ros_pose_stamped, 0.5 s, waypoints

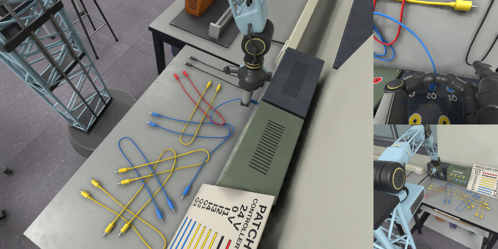R 887 65 56, 20 0 -98, 3 100 0, 0, tips 0 -12 159, 30 95 176, 0 6 161, -30 95 176. Camera 811 -469 712, -15 44 -89, 93 37 3
pose: {position: {x: 0.8875, y: 0.0653, z: 0.0561}, orientation: {x: 0.017, y: 0.995, z: 0.000, w: 0.103}}
gripper: {position: 0.0000}
thumb: {thumb_x: 0.0000, thumb_y: -0.0119, thumb_z: 0.1589}
index: {index_x: 0.0303, index_y: 0.0948, index_z: 0.1759}
middle: {middle_x: 0.0000, middle_y: 0.0063, middle_z: 0.1611}
ring: {ring_x: -0.0303, ring_y: 0.0949, ring_z: 0.1763}

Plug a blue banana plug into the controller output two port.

pose: {position: {x: 0.8905, y: 0.0648, z: 0.0763}, orientation: {x: 0.016, y: 0.994, z: 0.000, w: 0.106}}
gripper: {position: 0.0245}
thumb: {thumb_x: 0.0000, thumb_y: -0.0257, thumb_z: 0.1588}
index: {index_x: 0.0303, index_y: 0.1233, index_z: 0.1585}
middle: {middle_x: 0.0000, middle_y: 0.0234, middle_z: 0.1597}
ring: {ring_x: -0.0303, ring_y: 0.1206, ring_z: 0.1608}
